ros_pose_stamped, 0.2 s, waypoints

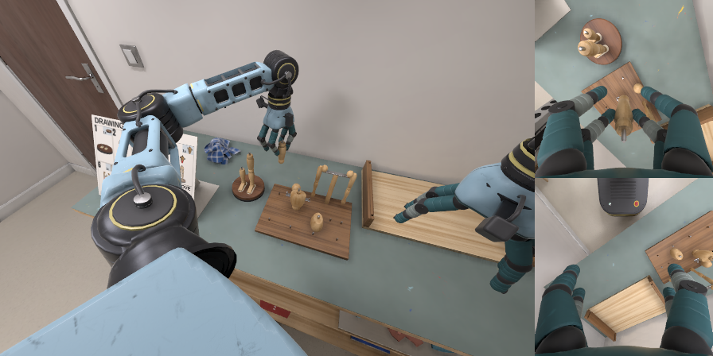R 412 7 325, 0 0 -100, 0 100 0, 112, tips 19 -66 131, 19 66 131, -19 66 131, -19 -66 131. L 444 442 229, 1 0 -100, 100 2 1, 43, tips 19 30 131, 19 -30 131, -19 -19 132, -19 19 132. Base. Head 52 46. Camera 104 66 607, 43 55 -72, 78 -62 0
right_pose: {position: {x: 0.4116, y: 0.0066, z: 0.3249}, orientation: {x: 0.000, y: -1.000, z: 0.001, w: 0.001}}
right_gripper: {position: 0.1117}
right_thumb: {thumb_x: 0.0186, thumb_y: -0.0658, thumb_z: 0.1312}
right_index: {index_x: 0.0186, index_y: 0.0657, index_z: 0.1312}
right_middle: {middle_x: -0.0186, middle_y: 0.0657, middle_z: 0.1312}
right_ring: {ring_x: -0.0186, ring_y: -0.0657, ring_z: 0.1312}
left_pose: {position: {x: 0.4438, y: 0.4422, z: 0.2286}, orientation: {x: 0.700, y: 0.714, z: 0.001, w: 0.004}}
left_gripper: {position: 0.0431}
left_thumb: {thumb_x: 0.0186, thumb_y: 0.0297, thumb_z: 0.1309}
left_index: {index_x: 0.0186, index_y: -0.0296, index_z: 0.1310}
left_middle: {middle_x: -0.0186, middle_y: -0.0186, middle_z: 0.1323}
left_ring: {ring_x: -0.0186, ring_y: 0.0187, ring_z: 0.1324}
base: {forward: 0.0000, left: 0.0000, turn_left: 0.000}
head: {pan: 0.900, tilt: 0.798}

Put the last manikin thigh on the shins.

right_pose: {position: {x: 0.4113, y: 0.0066, z: 0.3250}, orientation: {x: 0.000, y: -1.000, z: 0.001, w: 0.000}}
left_pose: {position: {x: 0.4262, y: 0.4667, z: 0.2623}, orientation: {x: 0.619, y: 0.785, z: 0.000, w: -0.001}}
left_gripper: {position: 0.0433}
left_index: {index_x: 0.0186, index_y: -0.0299, index_z: 0.1310}
left_middle: {middle_x: -0.0186, middle_y: -0.0127, middle_z: 0.1308}
left_ring: {ring_x: -0.0186, ring_y: 0.0126, ring_z: 0.1304}
base: {forward: 0.0000, left: 0.0002, turn_left: 0.000}
head: {pan: 0.899, tilt: 0.798}
